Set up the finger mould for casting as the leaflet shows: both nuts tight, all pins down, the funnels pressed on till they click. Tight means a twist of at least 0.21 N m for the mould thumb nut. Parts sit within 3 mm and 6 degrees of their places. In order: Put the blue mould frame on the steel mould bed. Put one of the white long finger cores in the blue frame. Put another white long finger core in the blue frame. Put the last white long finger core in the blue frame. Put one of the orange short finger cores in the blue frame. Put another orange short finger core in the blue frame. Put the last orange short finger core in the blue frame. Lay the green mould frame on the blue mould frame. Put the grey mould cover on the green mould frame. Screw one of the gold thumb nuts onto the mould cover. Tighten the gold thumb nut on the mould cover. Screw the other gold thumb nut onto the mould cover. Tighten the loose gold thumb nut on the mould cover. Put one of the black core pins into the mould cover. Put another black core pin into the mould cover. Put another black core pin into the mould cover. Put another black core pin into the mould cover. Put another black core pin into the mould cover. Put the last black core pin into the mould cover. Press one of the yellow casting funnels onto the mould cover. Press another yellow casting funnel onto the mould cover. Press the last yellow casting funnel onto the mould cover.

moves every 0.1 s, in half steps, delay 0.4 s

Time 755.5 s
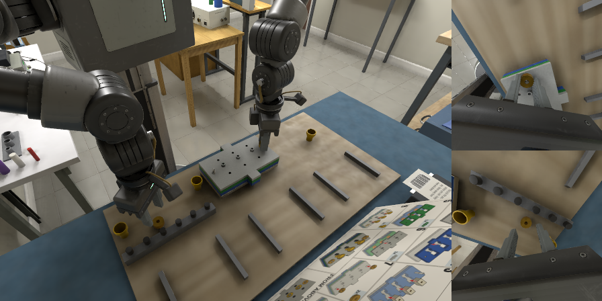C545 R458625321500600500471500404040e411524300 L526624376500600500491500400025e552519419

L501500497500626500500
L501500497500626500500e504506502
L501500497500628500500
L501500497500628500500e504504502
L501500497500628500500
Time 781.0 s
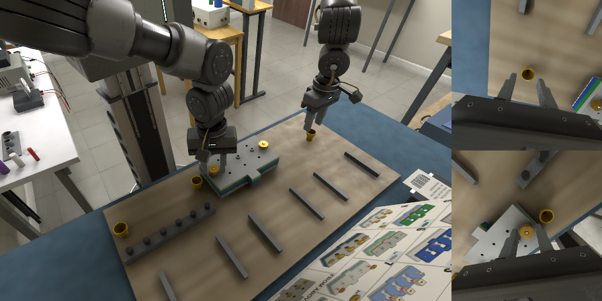C545 R492623351500600500401500483035e450519323 L567624397500600501419500442042e569523449

R500500500500374500500e498492501
R498500501500372500500
R498500501500374500500e497504495
R499498498500372500500e498502497
R500500500500374500500e497504495
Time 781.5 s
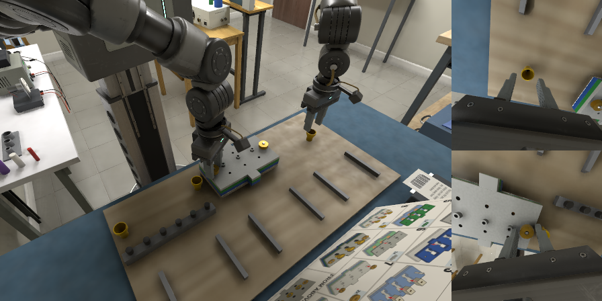C545 R492623351500600499466499406035e452513327 L567624397500600501419500442042e569523449

R499500498500374500500e499502498
R500500500500372500500
R500500500501372502500e499502498
R500500500500372500500
R500500500500374500500
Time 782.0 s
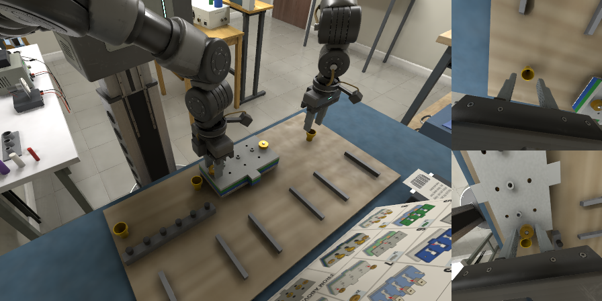C545 R492623351500600499565499424035e451513327 L567624397500600501419500442042e569523449

R499498498500388500500
R498500501500408500500
R501498502500444500500
R500500500
hold
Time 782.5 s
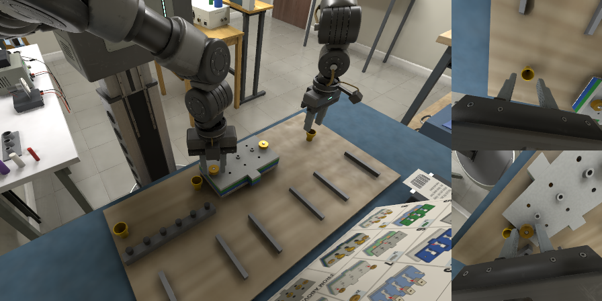C545 R492623351500600500598500518035e452512328 L567624396500600501419500442042e569523449

R499500498500500500500
hold
R498500501
R498500501500516500465
R500500500500542500500
R500500500500574500500
